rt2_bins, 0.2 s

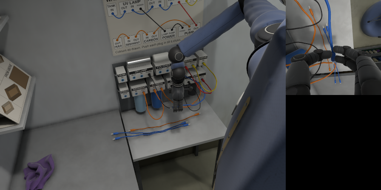R 489 -561 944, 5 -6 -100, -38 92 -8, 4, tips 0 -15 158, 15 8 162, -15 14 160. Base. Camera 152 473 1883, 38 -70 -61, -91 -41 -9

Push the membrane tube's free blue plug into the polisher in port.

0 145 107 162 132 124 63 255 128 128 128 128 127 128 128 127 128 128 128 128
